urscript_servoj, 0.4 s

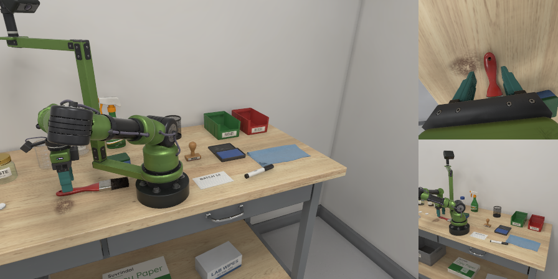R joints -3 -68 89 133 46 91 71, -125 268 46, 0 0 -100, 72 70 0, 57. Camera -656 -421 521, 85 34 -40, 37 -93 1
servoj([-0.0521, -1.1922, 1.5586, 2.3157, 0.8112, 1.5827, 1.2418])
rq_move(102)

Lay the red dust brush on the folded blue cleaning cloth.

servoj([0.0041, -1.2016, 1.6666, 2.3143, 0.9193, 1.4860, 1.2901])
